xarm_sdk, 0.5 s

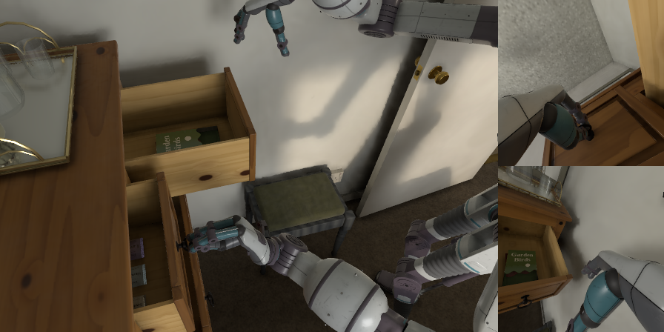R 723 116 545, 0 0 -100, 100 0 0, 119, tips 21 -14 152, 30 130 154, 6 130 155. L 600 630 363, 70 71 6, 4 4 -100, 0, tips 23 -50 152, 35 -62 154, 6 -66 154. Camera 314 898 1063, 32 -56 -76, -87 -50 0
right.set_servo_cartesian([723.4, 115.6, 545.1, -180.0, 0.0, 90.0])
right.set_gripper_position(850)
right.move_thumb(21.4, -13.5, 151.9)
right.move_index(29.9, 129.6, 153.6)
right.move_middle(5.8, 130.3, 154.5)
left.set_servo_cartesian([600.2, 629.8, 363.0, -86.7, -0.2, -44.5])
left.set_gripper_position(0)
left.move_thumb(22.8, -50.3, 151.7)
left.move_index(34.9, -61.7, 153.9)
left.move_middle(5.6, -65.8, 154.2)

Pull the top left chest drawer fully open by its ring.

right.set_servo_cartesian([724.3, 114.9, 545.5, -180.0, 0.1, 90.0])
right.move_thumb(21.3, -13.4, 152.0)
right.move_index(30.0, 129.5, 153.6)
right.move_middle(5.7, 130.2, 154.5)
left.set_servo_cartesian([519.7, 546.4, 359.6, -87.1, 0.1, -44.7])
left.set_gripper_position(4)
left.move_thumb(24.1, -72.4, 142.6)
left.move_index(28.9, -43.6, 144.9)
left.move_middle(6.8, -55.6, 149.0)
